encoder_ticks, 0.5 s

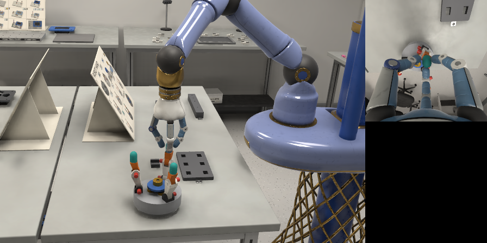R joints 14 47 56 95 -43 63 -93, 508 190 986, -2 -2 -100, -84 54 1, 26, tips 0 -21 146, 18 10 146, -18 10 146. Torso joints 591. Base. Camera 648 1281 1526, -15 -91 -39, -99 14 4
2212,2583,2686,3131,1558,2768,994,26,0,-21,146,18,10,146,-18,10,146,591,0,0,2048

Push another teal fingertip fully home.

2210,2561,2703,3110,1582,2804,985,33,0,-25,146,20,12,146,-20,12,146,591,0,0,2048
